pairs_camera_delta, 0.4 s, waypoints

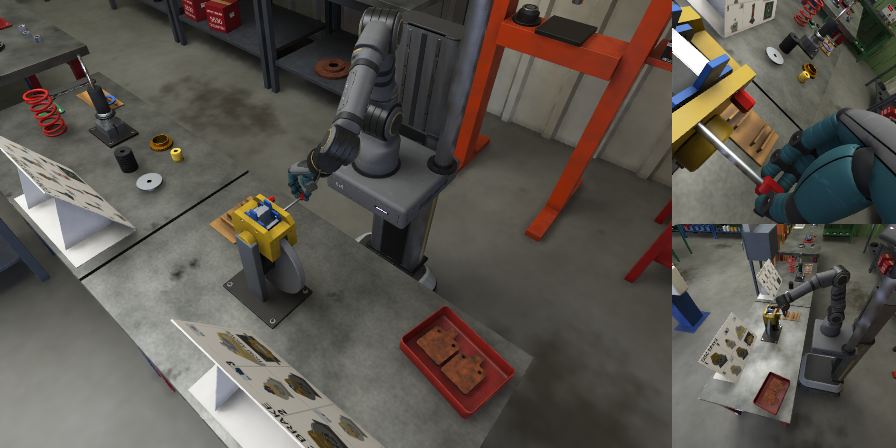R -81 -71 1023, -2 69 73, -74 -50 45, 9, tips 12 27 105, 21 48 105, 5 48 105. Base. Camera 987, 0 -67 -74

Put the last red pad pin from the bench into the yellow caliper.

position x=-8 y=+6 z=-5 grip=-9 thumb thumb_x=+2 thumb_y=+18 thumb_z=-6 index index_x=-2 index_y=-9 index_z=-4 middle middle_x=+0 middle_y=-7 middle_z=-3 | base forward=+0 left=+0 turn_left=+0.0
